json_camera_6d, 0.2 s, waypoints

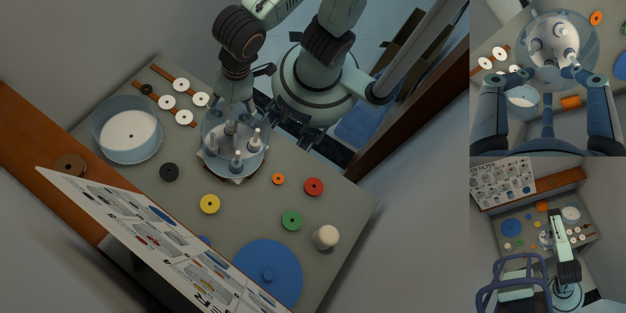R -8 -118 815, -6 41 91, -12 90 -41, 47, tips 0 -32 146, 28 16 146, -27 16 146. Base. Camera 916, 6 -41 -91
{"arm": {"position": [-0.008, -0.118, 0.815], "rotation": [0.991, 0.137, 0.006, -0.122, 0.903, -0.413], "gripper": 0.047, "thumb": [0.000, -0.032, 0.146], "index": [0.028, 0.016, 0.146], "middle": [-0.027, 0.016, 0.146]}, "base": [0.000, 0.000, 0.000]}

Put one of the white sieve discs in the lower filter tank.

{"arm": {"position": [0.003, -0.101, 0.817], "rotation": [0.991, 0.132, -0.002, -0.121, 0.900, -0.418], "gripper": 0.032, "thumb": [0.000, -0.019, 0.141], "index": [0.009, 0.005, 0.138], "middle": [-0.009, 0.007, 0.139]}, "base": [0.000, 0.000, 0.000]}
